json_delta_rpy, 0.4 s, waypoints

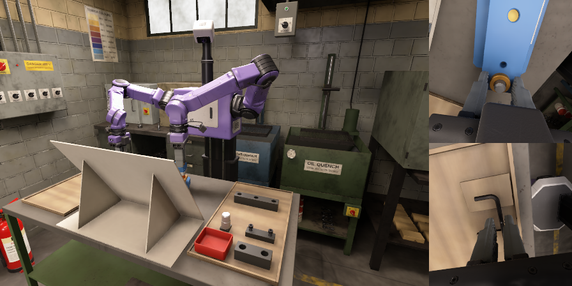R 406 -293 49, 0 -1 -100, -100 -8 0, 15. L 459 98 120, 0 0 -100, -93 -37 0, 37. Base. Camera 1122 577 453, -85 -43 -30, -45 89 -1

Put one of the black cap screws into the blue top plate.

{"right": {"position": {"x": 0.0, "y": 0.1, "z": 0.0}}, "left": {"position": {"x": 9.7, "y": 22.2, "z": 33.6}, "rotation": {"roll": -0.1, "pitch": 0.2, "yaw": -0.7}}}
